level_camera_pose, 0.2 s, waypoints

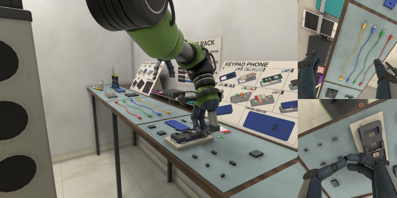R 164 228 518, 0 100 1, -20 -1 98, 0, tips 0 -9 130, 12 8 131, -12 6 130. L 83 93 1047, 0 100 0, -74 0 -68, 126, tips 0 75 145, 12 -74 147, -12 -74 147. Base. Camera 280, 0 21 98, 100 2 0
R541557380500600501480499598000t500500500i500500500m500500500 L521523512500600500426500432126t500500500i500500500m500500500 B500500500

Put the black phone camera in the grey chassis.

R542557384500600500480500598000t500504498i500496498
